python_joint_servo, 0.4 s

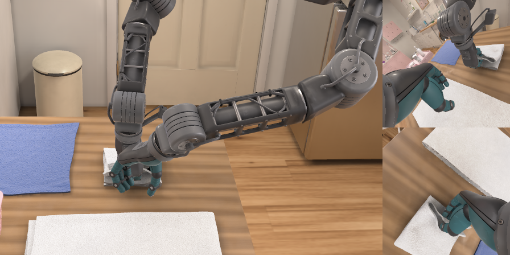R joints 52 1 -84 43 58 -73 -7, 490 -44 44, -40 -55 -73, 43 60 -68, 15, tips 15 32 124, 21 62 125, 4 62 124, -13 64 122. L joints 48 27 -56 62 82 -58 -54, 616 139 158, 0 1 -100, -34 94 1, 38, tips 15 -20 124, 21 -73 125, 4 -73 125, -13 -74 122. Torso joints 534. Base. Camera 1266 932 968, -60 -60 -54, -74 67 7
right.servo_j([0.911, 0.009, -1.458, 0.751, 1.008, -1.270, -0.126])
right.gripper.move(0.015)
right.move_thumb(0.015, 0.032, 0.124)
right.move_index(0.021, 0.062, 0.125)
right.move_middle(0.004, 0.062, 0.124)
right.move_ring(-0.013, 0.064, 0.122)
left.servo_j([0.838, 0.474, -0.979, 1.091, 1.425, -1.009, -0.944])
left.gripper.move(0.038)
left.move_thumb(0.015, -0.020, 0.124)
left.move_index(0.021, -0.073, 0.125)
left.move_middle(0.004, -0.073, 0.125)
left.move_ring(-0.013, -0.074, 0.122)
torso.move(0.534)
base.move(0.000, 0.000, 0.000)

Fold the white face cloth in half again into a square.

right.servo_j([0.908, 0.043, -1.437, 0.816, 1.000, -1.220, -0.104])
right.gripper.move(0.027)
right.move_thumb(0.015, 0.026, 0.125)
right.move_index(0.021, 0.068, 0.126)
right.move_middle(0.004, 0.068, 0.125)
right.move_ring(-0.012, 0.067, 0.122)
left.move_index(0.021, -0.074, 0.125)
left.move_middle(0.004, -0.074, 0.125)
left.move_ring(-0.013, -0.075, 0.122)
